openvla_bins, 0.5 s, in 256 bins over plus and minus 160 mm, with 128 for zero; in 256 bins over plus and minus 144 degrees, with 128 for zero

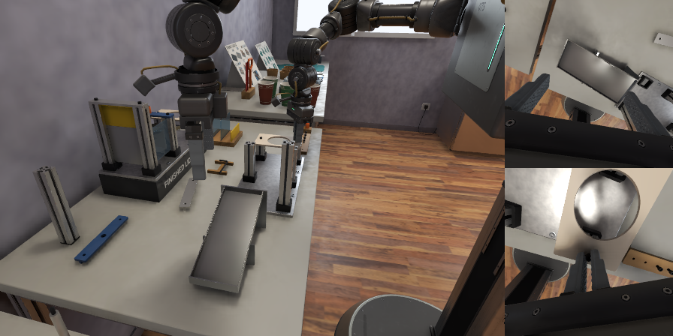R 159 -105 1034, -1 88 48, -31 -45 84, 8. L -87 -21 533, 0 88 47, -1 -47 88, 110. Base. Camera 1301, 1 -88 -47

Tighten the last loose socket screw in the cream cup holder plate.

128 128 128 128 178 155 0 128 128 128 128 128 128 255 128 128 128
